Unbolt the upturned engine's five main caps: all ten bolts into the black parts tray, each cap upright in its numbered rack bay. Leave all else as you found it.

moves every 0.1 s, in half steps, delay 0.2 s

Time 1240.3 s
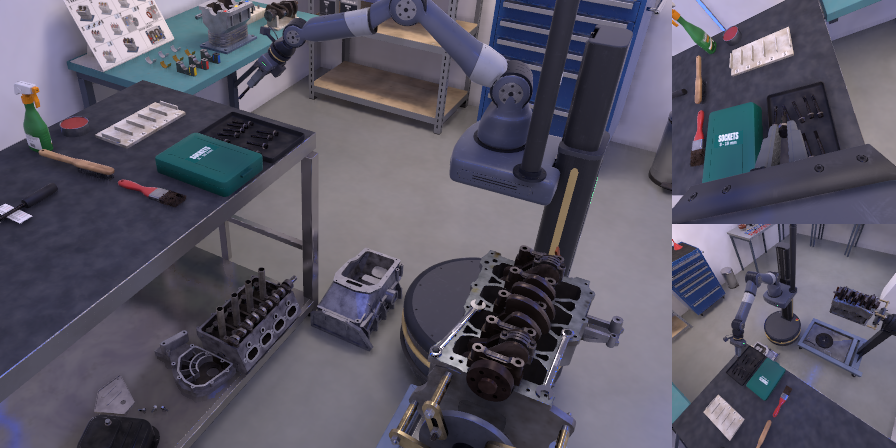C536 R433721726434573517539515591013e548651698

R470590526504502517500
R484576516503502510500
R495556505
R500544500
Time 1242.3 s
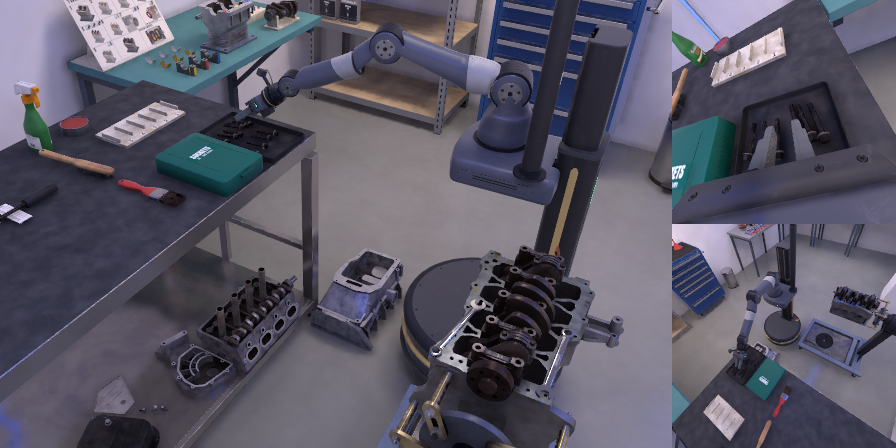C536 R424752733424562521539518590024e540674702

hold
R502476500
R502450500498502502500
R506422497490508501500
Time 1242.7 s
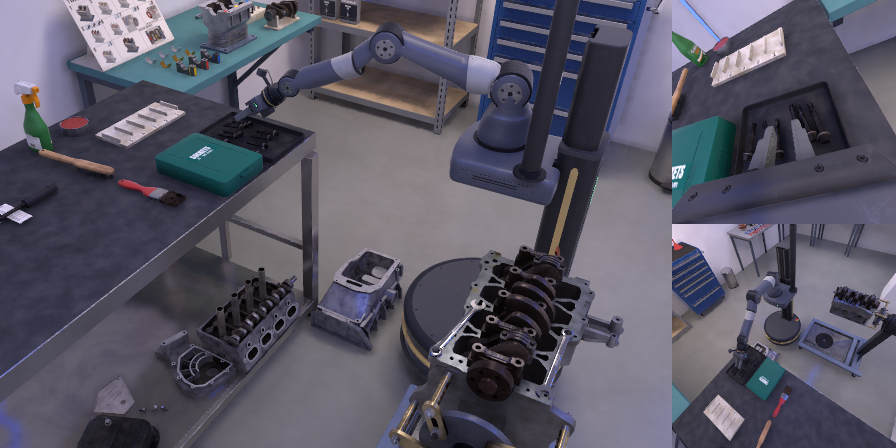C536 R424750733424562521539518590024e540673701

R515408490478516497540
R524400483466528496540
R535406478454538496540
R546418476444548495540
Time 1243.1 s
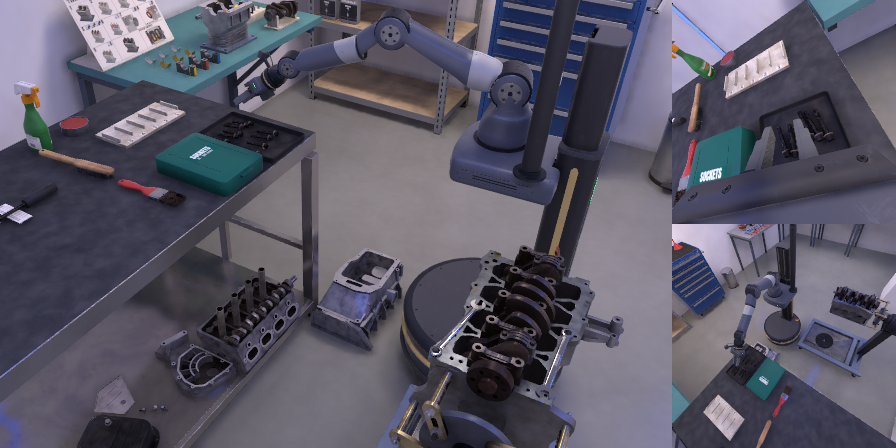C536 R426732731428566520550530581038e544659700

R556430471439556492540
R563444468437564490540
R565454468439566488540
R567464469443568486536
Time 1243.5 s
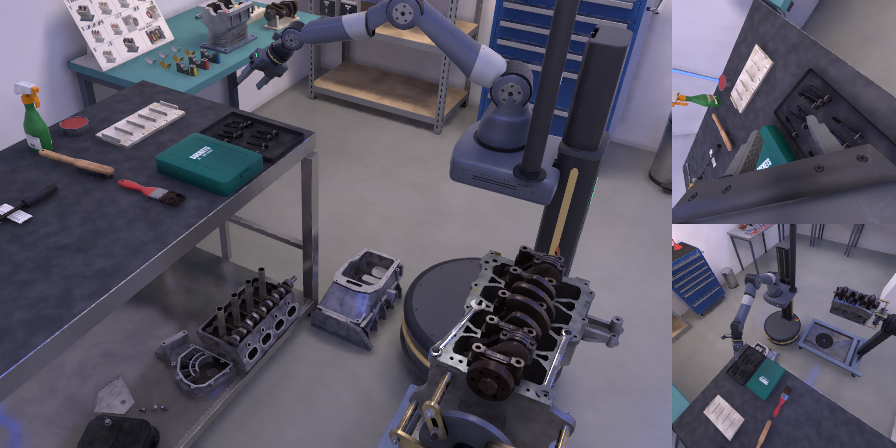C536 R437717725439577516577554535074e552644696

R569468469447572487500
R570472471451574485500
R572476473454574484500
R574478472456578484500
